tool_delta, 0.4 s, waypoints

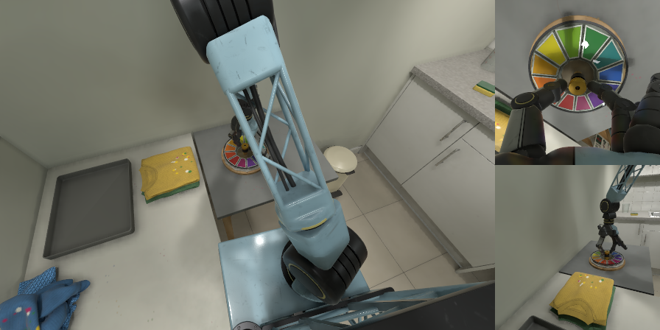R -12 748 619, 0 100 0, 92 1 -38, 36, tips 0 -31 176, 30 125 157, 0 29 178, -30 122 159. Camera 825, 0 83 56, 100 0 0

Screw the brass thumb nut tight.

R500500500500500443499t500500500i500500500m500500500r500503497
